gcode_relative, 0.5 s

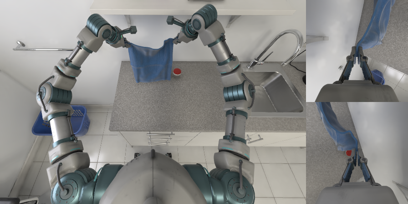R 670 -122 1274, 58 27 -77, 81 -29 51, 2. L 664 137 1255, 61 -26 -75, -79 -17 -59, 2. Base. Head 0 60. Camera 71 0 1675, 50 0 -87, 0 -100 0

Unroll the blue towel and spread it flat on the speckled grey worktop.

T1 G91 G1 X6.1 Y-9.4 Z-2.4 A-8.9 B-1.4 C9.2 S0.0
T2 G91 G1 X8.8 Y3.9 Z15.1 A4.0 B1.5 C-4.3 S0.0
